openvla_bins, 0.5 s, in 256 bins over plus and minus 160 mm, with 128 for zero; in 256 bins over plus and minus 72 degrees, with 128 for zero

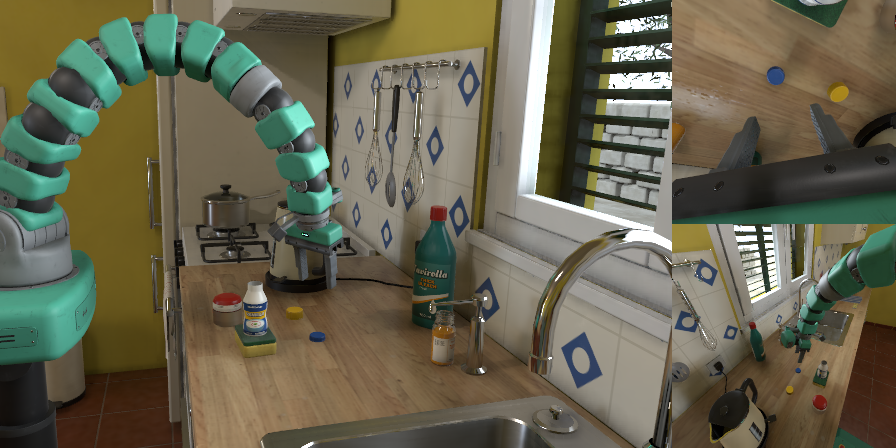R -38 108 1182, 6 91 41, -81 -19 55, 60. Camera 496, 3 -98 -22

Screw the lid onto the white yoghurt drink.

130 177 137 108 107 130 140
